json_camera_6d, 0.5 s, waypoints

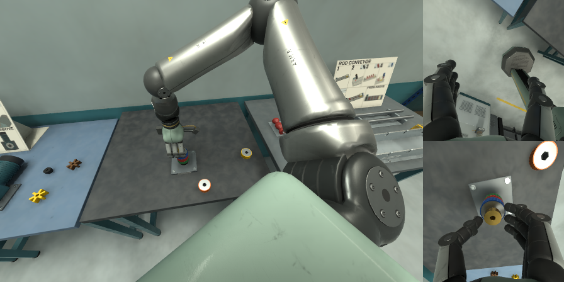R -140 33 606, 0 64 77, 5 77 -64, 40, tips 0 -29 145, 23 28 147, 0 28 146, -23 28 146. L -529 238 124, 0 64 77, 81 -45 38, 126, tips 0 76 145, 23 -74 147, 0 -74 147, -23 -74 147. Base. Head -36 50. Camera 602, 0 -64 -77
{"right": {"position": [-0.140, 0.033, 0.606], "rotation": [0.999, -0.038, 0.026, 0.046, 0.768, -0.638], "gripper": 0.040, "thumb": [0.000, -0.029, 0.145], "index": [0.023, 0.028, 0.147], "middle": [0.000, 0.028, 0.146], "ring": [-0.023, 0.028, 0.146]}, "left": {"position": [-0.529, 0.238, 0.124], "rotation": [-0.589, -0.619, 0.519, 0.808, -0.452, 0.378], "gripper": 0.126, "thumb": [0.000, 0.076, 0.145], "index": [0.023, -0.074, 0.147], "middle": [0.000, -0.074, 0.147], "ring": [-0.023, -0.074, 0.147]}, "base": [0.000, 0.000, 0.000], "head": [-0.630, 0.873]}

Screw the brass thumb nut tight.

{"right": {"position": [-0.136, 0.039, 0.601], "rotation": [0.419, -0.694, 0.585, 0.908, 0.322, -0.269], "gripper": 0.040, "thumb": [0.000, -0.030, 0.144], "index": [0.023, 0.029, 0.147], "middle": [0.000, 0.028, 0.146], "ring": [-0.023, 0.028, 0.147]}, "left": {"position": [-0.529, 0.238, 0.123], "rotation": [-0.589, -0.620, 0.519, 0.808, -0.451, 0.379], "gripper": 0.126, "thumb": [0.000, 0.076, 0.145], "index": [0.023, -0.074, 0.147], "middle": [0.000, -0.074, 0.147], "ring": [-0.023, -0.074, 0.147]}, "base": [0.000, 0.000, 0.000], "head": [-0.630, 0.873]}
